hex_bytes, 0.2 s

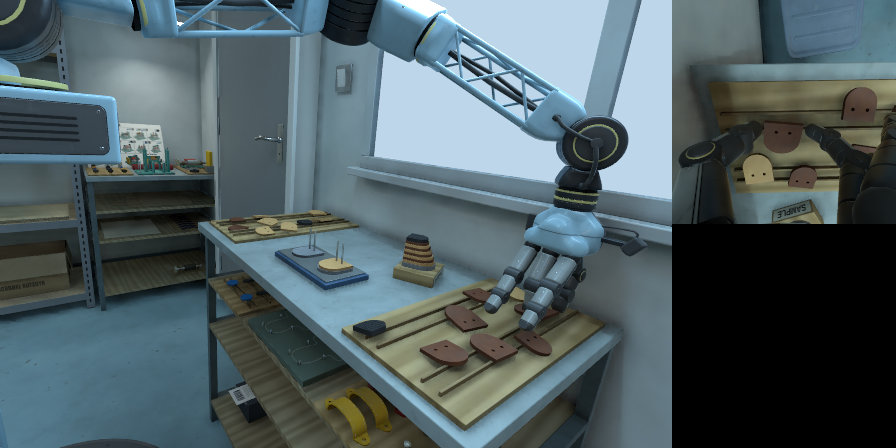R 391 268 559, -1 100 0, -84 -1 -54, 58, tips 0 -42 176, 30 125 157, 0 40 178, -30 122 159. Base. Camera 307, 2 25 97, 100 -7 0

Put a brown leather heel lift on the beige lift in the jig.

8058017F97FD7FF7C99DF800800800800800800800800800800800800800800800
